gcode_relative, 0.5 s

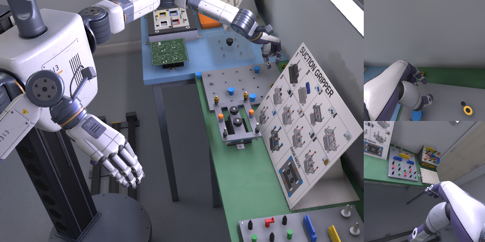R 478 -262 1129, 0 0 -100, 100 0 0, 96, tips 15 -12 123, 21 106 124, 4 106 125, -13 107 122, -28 104 102. L 559 603 881, 20 -13 -97, -42 -91 4, 15, tips 15 -26 125, 15 -68 126, 6 -43 74, -10 -40 66, -21 -39 60. Base. Camera 934 -709 1754, -40 65 -64, 89 45 -10

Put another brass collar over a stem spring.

T2 G91 G1 X19.0 Y58.9 Z-18.4 A2.7 B2.1 C9.8 S15.1
